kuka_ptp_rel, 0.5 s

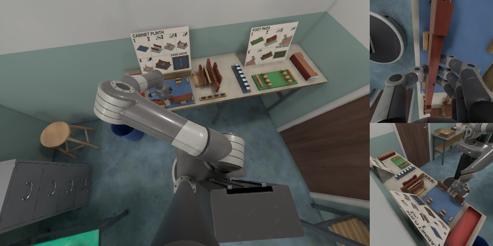R joints -73 63 -51 106 44 46 -28, 532 252 80, 13 -15 -98, 98 18 10, 12, tips 0 -17 174, 30 19 177, 0 18 177, -30 17 177. Torso joints 880. Base. Camera -3 154 903, 37 -2 -93, -6 -100 0

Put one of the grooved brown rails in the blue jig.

PTP_REL {A1 0.99, A2 1.43, A3 1.57, A4 -0.65, A5 1.59, A6 -1.55, A7 -0.01}
GRIP(0.0)
